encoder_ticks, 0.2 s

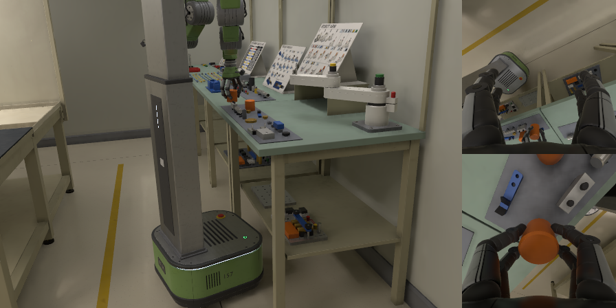R joints -64 20 23 46 146 107 9, 304 254 843, 0 0 -100, -94 -35 0, 37, tips 19 -27 146, 18 27 146, -18 25 146, -18 -25 145. L joints 100 -28 67 77 111 159 -123, 22 539 992, 0 0 -100, 68 73 0, 126, tips 18 74 147, 18 -74 147, -18 -74 147, -18 74 147. Torso joints 811. Base. Camera -659 -1601 1196, 43 85 -30, 88 -46 -4
1324,2270,2311,2570,3710,3263,2152,37,19,-27,146,18,27,146,-18,25,146,-18,-25,145,3186,1733,2810,2927,3309,3854,654,126,18,74,147,18,-74,147,-18,-74,147,-18,74,147,811,0,0,2048

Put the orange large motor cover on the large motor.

1325,2252,2351,2588,3680,3323,2121,22,19,-9,139,18,0,136,-18,-1,136,-18,0,136,3185,1733,2809,2927,3309,3853,654,126,18,74,147,18,-74,147,-18,-74,147,-18,74,147,811,0,0,2048
